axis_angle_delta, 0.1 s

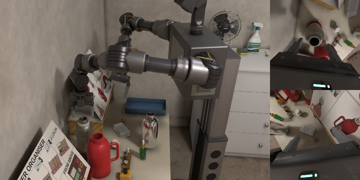R 430 -194 1066, 33 47 -82, 82 -57 0, 110. L 613 67 1107, 0 0 -100, -100 10 0, 81. Base. Camera 525 1297 1955, -12 -86 -50, -99 13 1

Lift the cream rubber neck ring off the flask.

right position: 0.0 0.0 0.0
left position: 0.0 -0.1 -0.3; rotation: -0.14 -0.79 0.59 0.4
base: 0.0 0.0 0.0
